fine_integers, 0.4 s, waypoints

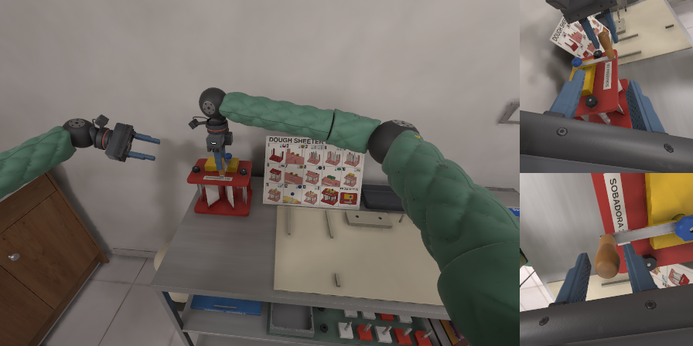R 818 -14 1133, -1 0 -100, 96 -29 -1, 40. L 843 198 1195, -11 -94 -31, -79 27 -54, 50. Base. Camera 154 -14 1562, 79 -16 -59, -20 -98 0
81793,-1381,113329,-25140,-18741,28,4000,84320,19761,119542,8768,-19555,13357,4987,0,0,0

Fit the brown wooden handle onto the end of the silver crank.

81304,-2769,119919,-25146,-18749,32,4000,84289,19820,119556,8776,-19563,13365,4987,-2,-2,1
